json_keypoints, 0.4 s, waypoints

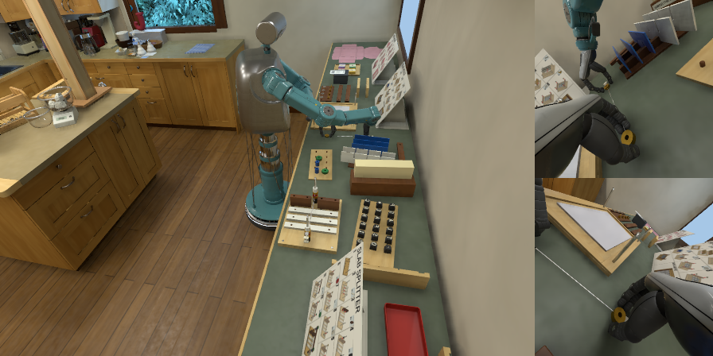R 570 -229 875, 0 0 -100, 34 94 0, 31, tips 15 24 125, 21 69 125, 4 69 125. L 350 -164 875, 0 0 -100, -95 30 0, 31, tips 15 -23 125, 21 -69 126, 4 -70 125. Base. Camera -107 -1742 1893, 3 77 -63, 99 -12 -9
{"right": {"points": [570.4, -228.5, 994.8, 561.6, -252.8, 875.0, 579.0, -205.1, 874.7], "thumb": [15.0, 23.6, 124.7], "index": [21.2, 69.2, 125.4], "middle": [4.5, 69.4, 125.2]}, "left": {"points": [350.4, -163.4, 995.0, 325.9, -156.4, 875.0, 374.7, -171.6, 875.0], "thumb": [14.9, -23.4, 124.8], "index": [21.1, -69.4, 125.8], "middle": [4.2, -69.5, 125.3]}, "base": [0.0, 0.0, 0.000]}

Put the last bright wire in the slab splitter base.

{"right": {"points": [570.6, -228.8, 993.6, 565.9, -241.5, 873.7, 574.8, -217.1, 873.6], "thumb": [15.0, 32.2, 124.8], "index": [20.8, 61.3, 125.4], "middle": [4.5, 61.3, 125.2]}, "left": {"points": [350.4, -163.2, 992.2, 333.8, -158.2, 872.2, 366.7, -168.5, 872.2], "thumb": [14.7, -31.4, 124.9], "index": [21.0, -58.6, 125.8], "middle": [4.2, -61.6, 125.4]}, "base": [0.0, -0.1, 0.000]}
